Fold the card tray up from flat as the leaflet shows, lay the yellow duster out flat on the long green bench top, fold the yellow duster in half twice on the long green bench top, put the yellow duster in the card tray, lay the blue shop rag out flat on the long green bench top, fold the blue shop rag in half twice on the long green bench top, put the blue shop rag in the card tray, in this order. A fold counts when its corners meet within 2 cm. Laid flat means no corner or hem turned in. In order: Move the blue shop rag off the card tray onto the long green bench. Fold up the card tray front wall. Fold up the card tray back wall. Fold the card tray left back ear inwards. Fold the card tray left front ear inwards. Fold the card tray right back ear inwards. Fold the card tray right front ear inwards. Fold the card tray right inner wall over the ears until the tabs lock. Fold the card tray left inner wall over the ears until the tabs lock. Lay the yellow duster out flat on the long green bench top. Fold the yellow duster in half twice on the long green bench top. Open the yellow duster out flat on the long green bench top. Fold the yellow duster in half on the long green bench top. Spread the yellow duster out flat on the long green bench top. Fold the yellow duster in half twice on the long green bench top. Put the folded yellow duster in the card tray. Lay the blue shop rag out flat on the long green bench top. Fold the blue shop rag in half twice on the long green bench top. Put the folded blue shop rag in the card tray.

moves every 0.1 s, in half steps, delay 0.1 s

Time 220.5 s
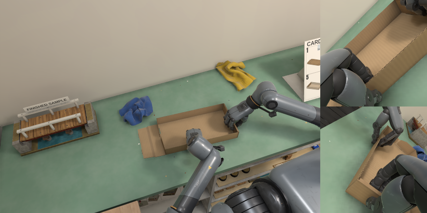C550 R569746420495600499403495477001t516540622i524556623m506557622r486558620e674718392 L523749397500600506507506400000t517461623i524449625m506450623r487453620e488715289

R499506502502500486500t506528487m500492497r500494497
R499506502504500486500
R499506502503500488500
R501506503501500492500
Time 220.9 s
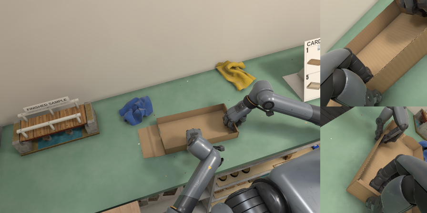C550 R569746420504600501403504477001t516540622i524556623m506557623r486557619e671716395 L523749397500600506507506400000t517461623i524449625m506450623r487453620e488715289

L498522499496500500500
hold
hold
hold
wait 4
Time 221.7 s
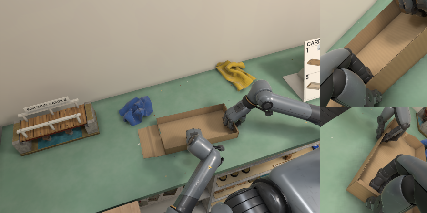C550 R569746420506600501403506477001t517540622i524556623m506557623r486557619e670716396 L523749397499600505506505400000t517461623i524449625m506450622r487453620e488715289

hold
hold
R498502504500500500500
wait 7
Rt503521491i499488495m500495498r500497499
Rt501506498i500496499m500498499r500499500
Rt500499500i500501500m500501500r500501500
Rt500499500i500501500m500501500
hold
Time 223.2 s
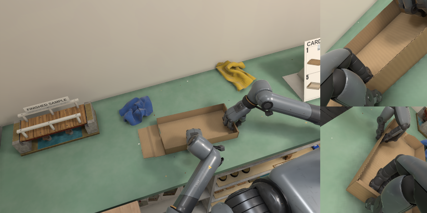C550 R569746420506600501403506477004t516538623i525558623m506558623r486558619e670716396 L523749397499600505506505400000t517461623i524449625m506450622r487453620e488715289

hold
hold
hold
R501508503498500504500
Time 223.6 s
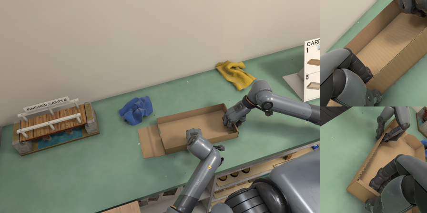C550 R569746420506600501403506477005t516537623i525558623m506559623r486558619e670716396 L523749397499600505507505400000t517461623i524449625m506450622r487453620e488715289

R504514502497502507500t500501499
R504516502496502509500i500499499
R503514503495500511500t500502499i500498499
R503512503495500511500
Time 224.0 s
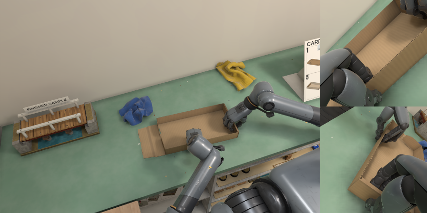C550 R569748419500600500403500477004t516538622i525559623m506559623r486559619e672717394 L523749397499600505507505400000t517461623i524449625m506450623r487453620e488715289

R503512503498500510500t501500500i500502501m500502501r500503502
R502510505498500506500t501505498i500499500m500500501r500502501
Rt502511497i500495499m500498500r500500501
Rt502511496m500497499
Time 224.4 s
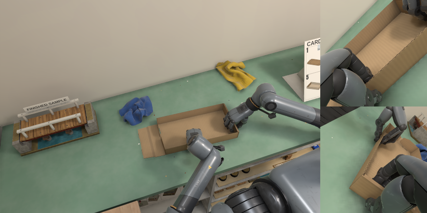C550 R569749419495600498403494477004t517540621i525560624m506560624r486561620e674719391 L523749397499600505507505400000t517461623i524449625m506450622r487453620e488715289

R499502502500502500500t501509497
Rt501507498m500497499
R498502504500500500500t501504499i500497499
Rt501503499i500498499m500498499
Rt501505499i500496499
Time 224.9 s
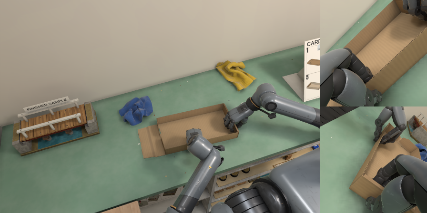C550 R569749420494600498403494477003t517540622i525559624m506560624r486561621e674719391 L523749397499600505506505400000t517461623i524449625m506450623r487453620e488715289

Rt502516493i499490496m500494497r500497499
Rt504528485i499483493m500490496r500495498
Rt504530483i498481492
Rm500490496
Rt505529484
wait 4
R497506503501500498500
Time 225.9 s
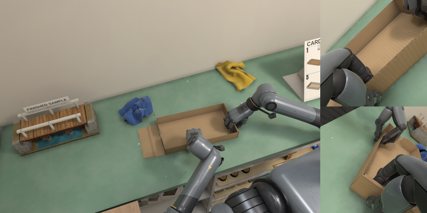C550 R569749419494600498403494477000t517542621i525558624m506559624r486560621e674719391 L523749397499600505507505400000t517461623i524449625m506450623r487453620e488715289

R497512503500500494500
R497516503502500490500
R497520503502500490500
R497520503500500489500
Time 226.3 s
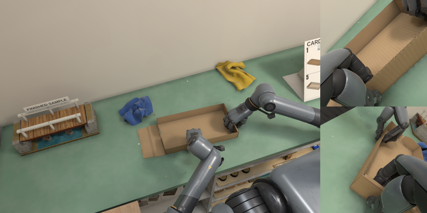C550 R569749419498600500403498477000t517542621i525558624m506559624r486560620e673718392 L523749397499600506506506400000t517461623i524449625m506450623r487453620e488715289

R497520503501500487500 L498524499
R497520503501500487500
R497522503501500487500
R498522504500500489500
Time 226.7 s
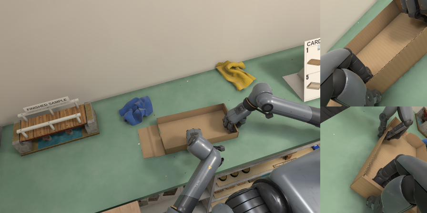C550 R569750419505600501403505477000t517542621i525558623m506559623r486559620e671717394 L523749397499600506506506400000t517461623i524449625m506450623r487453620e488715289

hold
hold
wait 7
R500518504t502516493i499491497m500495498r500498500 L498520499t502481492i499513494m500503498r500502499
R501514503t500499500i500499500m500499500r500499500 L498516499t499500500i500501500m500501500r500501500
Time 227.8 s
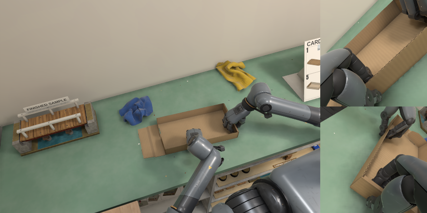C550 R569750419507600502403508477000t517541621i524558623m506558623r486559620e670717395 L523749397499600506506506400000t517461623i524448625m506450623r487453621e488715289

Ri500501500m500501500r500501500 Lt500501500i500499500m500499500r500499500
R501514503t500499500i500502500m500502500r500502500 Lt500502500i500499500m500499500r500499500
Rt500499500i500503500m500503500r500503500 Lt500502500i500496501m500498500r500498500
Rt500499500i500504501m500503500r500504500 Lt500502500i500496500m500497500r500497500
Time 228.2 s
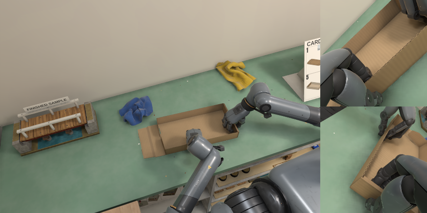C550 R569750419508600501403508477004t516538622i525558623m506559623r486559620e670717396 L523749397500600505507505400000t517464623i524448625m506449623r487451621e488715289

R501510503t500488501i501512502m500511501r499509500 Lt500508500i501486499m500491501r499486501
Rt500483501i502520502m500515501r499511501 Lt500513500i502479497m500485501r498482500
Ri502523502m500518501r499509501 Lt500515500i503473495m500482501r498478501
Ri502523501m500516501 Lt500510500i503472496m500487501r499487500
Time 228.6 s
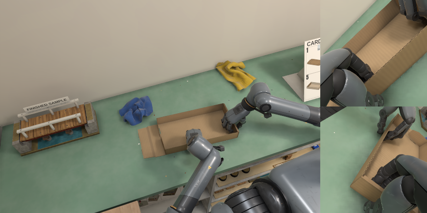C550 R569750420508600501403508477019t517529623i525562623m506567623r486568620e670717396 L523750397500600505507505400013t517470623i525441624m506440624r486440621e488715289

Ri502520501m500512501r500502500 Lt500510501i501492500
Ri502517501 L498508499t500509502i500504503
R499508497t500497500i502517500m500507501r500503500 L498504499t500513501i499506503m500495500r500496499
R498490499i501514500m500505501 L498492499t500517501i500500502m500491500r499493500
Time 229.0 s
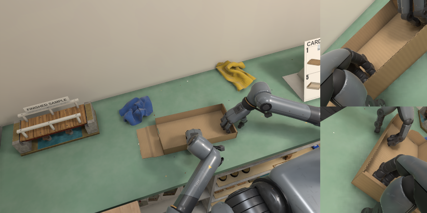C550 R569749420507600501403508477042t516521623i526579623m506581623r485573621e670716395 L523750397499600504507504400036t517476623i527420623m506428624r485427621e488715289

R496468498501502498500i501510500m500502501 L497474501t500517500m500493500
R494438498501506498500t500498501i499494501m500496501 L496450500t500506500
R493428491500512500500i499486501m500492500r500501500 L492440499502502501500t500497500
R488448488501522503500i499485501m500492500 L477444497502508501500t500494500
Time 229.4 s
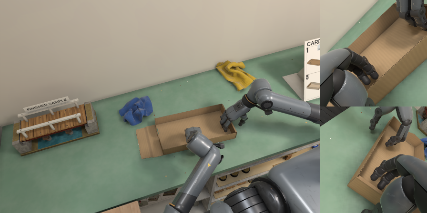C550 R569742420508600501403508479053t516518623i528591624m506584625r485575621e669715398 L523744397500600504507504400056t517493623i527420625m506420624r484420621e487713290

R480476485501530503500 L463454495500512500500
R476490484499534502500 L448466494500516500500
R478492484499534502500m500499500 L441476495501518498500
R478494484501532503500 L437482495503518499500
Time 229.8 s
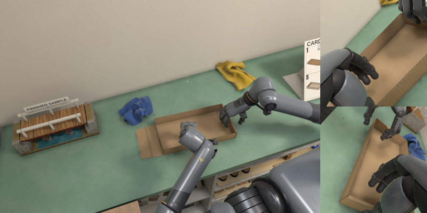C550 R565735417507600500400507499043t516517624i526576625m506577625r485576621e667715398 L515734396500600505498505400051t517487623i527420625m506420624r484420621e482705288

R479494483502532505500 L438484494502518501500
R478492484500534504500 L438484494502518501500
R478492484501534503500 L437482495500518500500
R478492484501532503500 L437484495500518500500
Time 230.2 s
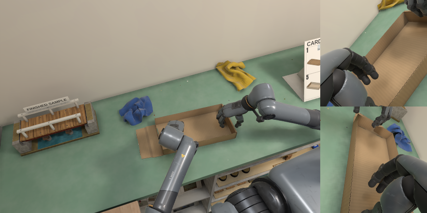C550 R560733413504600499403504524042t516517624i526576625m506576625r485576621e664719396 L502730395501600506484506401051t517487623i527420625m506420624r484420621e479696281

R478492484501532503500 L437484495503518499500
R480492485501532503500 L438484494503518499500
R480494485501532503500 L438484492500520500500
R478496484501532503500 L441486486503522499500
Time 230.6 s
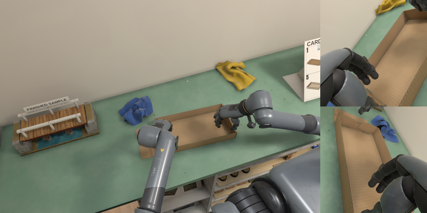C550 R556731410502600499412502547042t516517624i526576625m506576625r485576621e657722395 L488726394502600507471508405051t517487623i527420625m506420624r484420621e478690280

R478498486501534503500 L448490479505522498500
R477500488500534500500 L460496466506522496500
R475500487500532500500 L472500458509520495500
R474500489500532500500 L478504454509520493500
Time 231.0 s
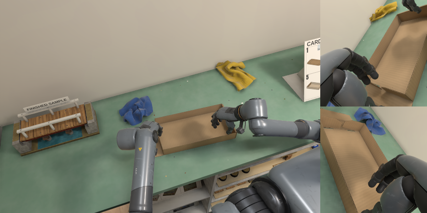C550 R551730407500600499427501568042t516517624i526576625m506576625r485576621e649724393 L477724390505599510456511411051t517487623i527420625m506420624r484420621e479691278

R476502490500532500500 L482506454509522493500
R474504489501532498500 L482506454509522493500
R474504489501534498500 L482506454509520493500
R474502489500534500500 L482508454508520492500
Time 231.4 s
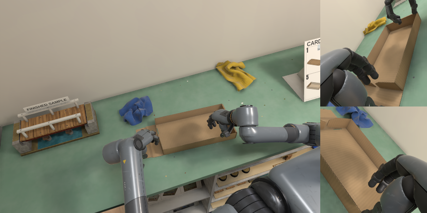C550 R546731405500600499445501584042t516517624i526576625m506576625r485576621e638725391 L473725380512598517443521420051t517487623i527420625m506420624r484420621e483696273

R476502490502532501500e456488501 L484508454508520492500
R478502491502528501500e463478515 L485506459508520492500
R482502492500524500500e468478515 L487506464507518494500
R485502494500520500500e472482510 L489504474506512496500
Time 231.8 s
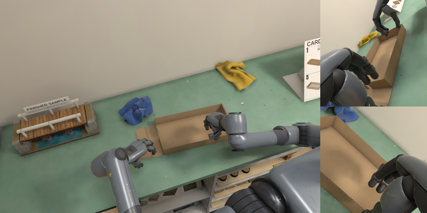C550 R540731402499600499467500594042t516517624i526576625m506576625r485576621e628723391 L469726370521596521434530431051t517487623i527420625m506420624r484420621e485700270

R491500496500514500500 L492502482503508497500
R496500498
L501500498
R500500500500500500500 L502500501
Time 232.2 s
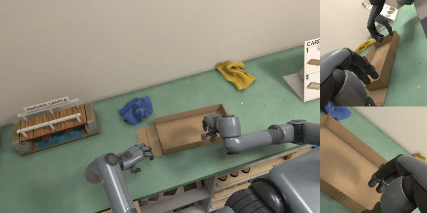C550 R538732401499600499477501597042t516517624i526576625m506576625r485576621e624721392 L468727366524594523430534437051t517487623i527420625m506420624r484420621e486701270

hold
R500504500e503494508
R502516501e512488518
R504530502500498500500e518490518
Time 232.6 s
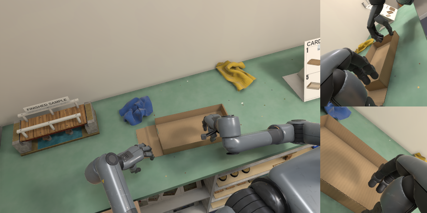C550 R538732401499600499477501597042t516517624i526576625m506576625r485576621e624720393 L468727366524594523430533437051t517487623i527420625m506420624r484420621e486701270

R506544500500496500500
R504552500
R504552500500498500500
R503546499500496500500
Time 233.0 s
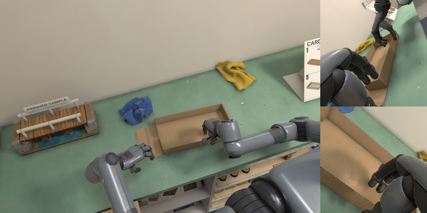C550 R539741402500600500476500597042t516517624i526576625m506576625r485576621e629720395 L468727366524594523430533437051t517487623i527420625m506420624r484420621e486701270

R503534499
R504522500e512500503
R503510499
R500502500
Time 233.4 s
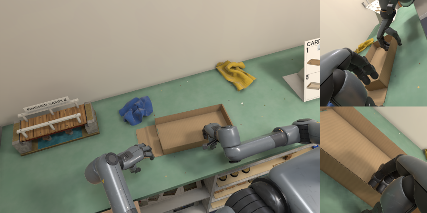C550 R539748401500600500474500597042t516517624i526576625m506576625r485576621e632722394 L468727366524594523430533437051t517487623i527420625m506420624r484420621e486701270

hold
R500500500
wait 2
R503498499
R503498497
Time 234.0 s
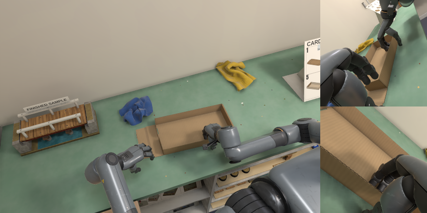C550 R540749401500600500474500597042t516517624i526576625m506576625r485576621e632722394 L468727366524594523430533437051t517487623i527420625m506420624r484420621e486701270

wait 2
Rt501501500i500499500m500499500r500499500
Rt501506500i499494500m500495500r500495500
Rm500495500
Rt500506500i499494500m500495500r500495500
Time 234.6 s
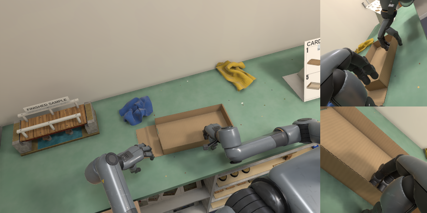C550 R540749401500600500474500597039t517519624i526574625m506575625r485575621e632722394 L468727366524594523430533437051t517487623i527420625m506420624r484420621e486701270

Rt500505500i499494500m500495500r500495500
Rt500505500i499494500m500495500r500495500
Rt500505500i499494500m500495500r500495500
Rt500505500i499493500m500495500r500495500
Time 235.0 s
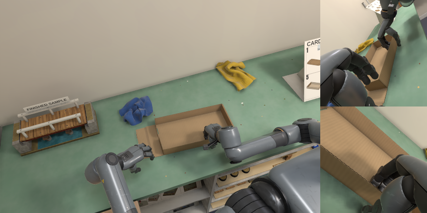C550 R540749401500600500474500597025t517525624i525566625m506568625r486568621e632722394 L468727366524594523430533437051t517487623i527420625m506420624r484420621e486701270

Rt500505500i499493500m500495500r500495500
Rt500506500i499493500m500495500r500495500
Rt500506500i499493500m500494500r500495500
Rt500506500i499493500m500494500r500495500
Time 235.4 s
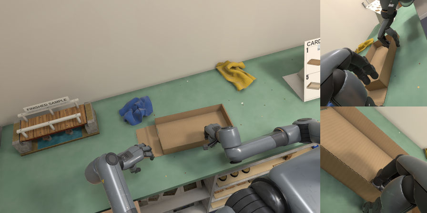C550 R540749401500600500474500597012t517531624i524558625m506562625r486562621e632722394 L468727366524594523430533437051t517487623i527420625m506420624r484420621e486701270

Rt500506499m500494499r500495500
Rt500506500m500494500r500495500
Rt500501500i500498499m500495500r500495500
Rt501509497i499491497m500499499r501491500
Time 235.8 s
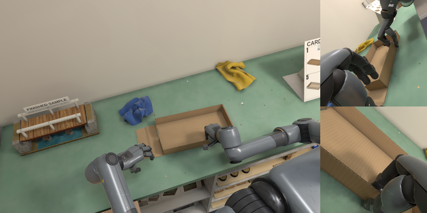C550 R540749401500600500474500597001t517537624i524553626m506555624r487556621e632722394 L468727366524594523430533437051t517487623i527420625m506420624r484420621e486701270

R500500500t503524490i499483493m500496497
Rt505536480i498476488m500493494
Rt505537479i498475487m500492495r501492496
Rt506538479i498474487m500492496r501492496
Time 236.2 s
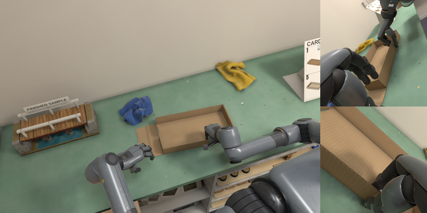C550 R540749401500600500474500597000t517539624i524551625m506552623r487550622e632722394 L468727366524594523430533437051t517487623i527420625m506420624r484420621e486701270

R503498503500498500500t506537480
R507498505500496500500m500493497
R513496510500494500500t506537479
R518494514500492500500
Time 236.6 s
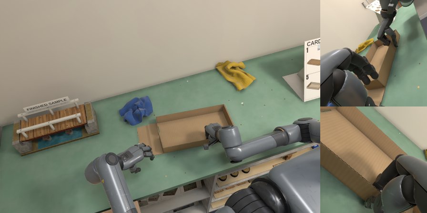C550 R540748402500600500473500596000t517539623i524551625m506551623r487549622e633722395 L468727366524594523430533437051t517487623i527420625m506420624r484420621e486701270

R520494515500492500500
R522494514500492500500
R522494514500490500500
R520494515500490500500
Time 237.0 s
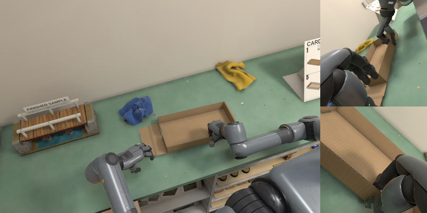C550 R544747405499600500467500594000t517539623i524551625m506551623r487549622e639721396 L468727366524594523430533437051t517487623i527420625m506420624r484420621e486701270

R520494515500492500500
R522494516500492500500
R520492515500492500500
R521492513500490500500
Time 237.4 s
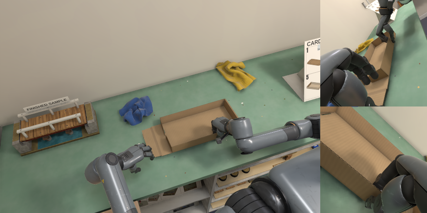C550 R549746408499600500460500592000t517539623i524551625m506551623r487549622e646720398 L468727366524594523430533437051t517487623i527420625m506420624r484420621e486701270

R521492513500490500500
R520490515500492500500
R520488515500492500500
R519488512500492500500e526486511
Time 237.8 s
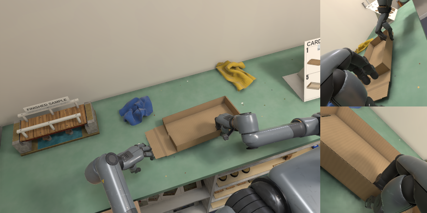C550 R553744411499600500454500589000t517539623i524551625m506551623r487549622e652718399 L468727366524594523430533437051t517487623i527420625m506420624r484420621e486701270

R519486512500492500500
R518484514500492500500
R519486512500492500500
R519488512500492500500
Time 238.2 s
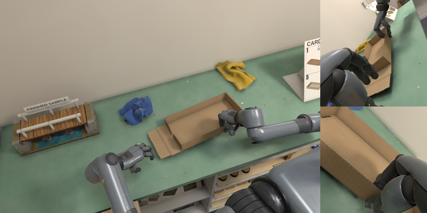C550 R557741414499600500449500586000t517539623i524551625m506551623r487549622e657716401 L468727366524594523430533437051t517487623i527420625m506420624r484420621e486701270

R517488511500494500500
R517488511500494500500
R513490510500494500500
R510492508
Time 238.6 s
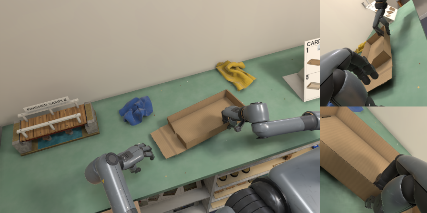C550 R561738416500600500444500583000t517539623i524551625m506551623r487549622e662714401 L468727366524594523430533437051t517487623i527420625m506420624r484420621e486701270

R505494504500498500500t507537479m500494497r501492496
hold
hold
L507504505502502496500
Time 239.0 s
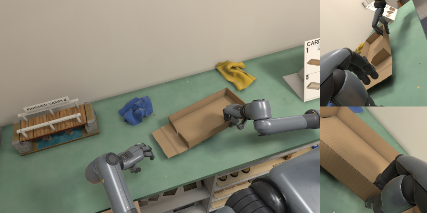C550 R562737417500600499443500582000t517539623i524551625m506551623r487549621e664713401 L468727366524594523430533437051t517487623i527420625m506420624r484420621e486701270

L514508512504504495500
L522510520506506492500
L527514524506508490500
L528516527509508489500
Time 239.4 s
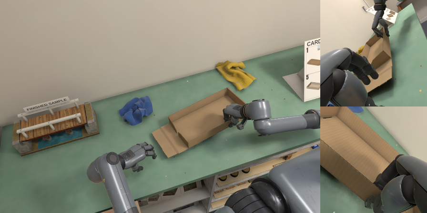C550 R562737417500600500443500582000t517539623i524551625m506551623r487549621e664713401 L471728369528593524430537440051t517487623i527420625m506420624r484420621e486703272

L528518527509508489500
L531516526509508489500
L529516525509508489500
L527520524509508489500
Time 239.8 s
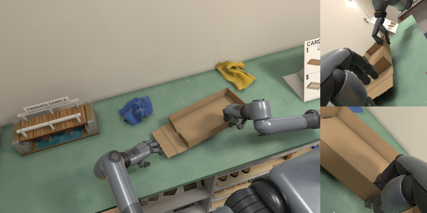C550 R562737417500600500443500582000t517539623i524551625m506551623r487549621e664713401 L477732375538588528430547447051t517487623i527420625m506420624r484420621e487708277

L528522522509508489500
L526526520509506489500e508518518
L524530516509506489500
L521532513506504490500
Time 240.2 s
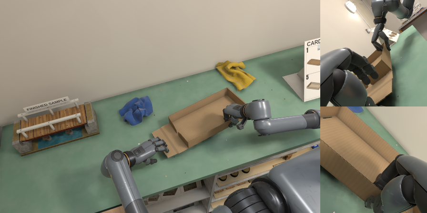C550 R562737417500600499443500582000t517539623i524551625m506551623r487549621e664713401 L483736380547583531431556454051t517487623i527420625m506420624r484420621e489713282

Rm500495498 L517530511506504492500
L512524507505502493500
L509516504504502495500
L506508500
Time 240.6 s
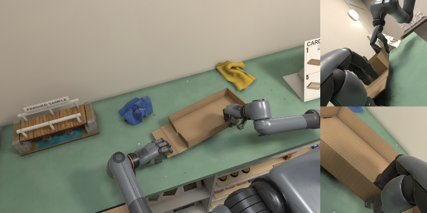C550 R562737417500600499443500582000t517539623i524551625m506551623r487549621e664713401 L487743382553578534434563459051t517487623i527420625m506420624r484420621e491717285

hold
hold
L498500504
L498502510500502500500
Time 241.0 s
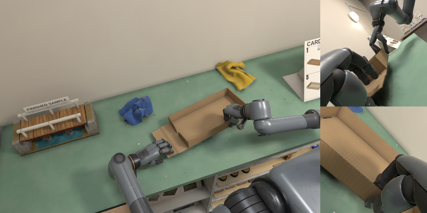C550 R562737417500600499443500582000t517539623i524552625m506551623r487549621e664713401 L488744383554577534434564460051t517487623i527420625m506420624r484420621e492718286

L500502515500504500500
L499502519500504500500
L498502521500504500500
L500502520499506502500
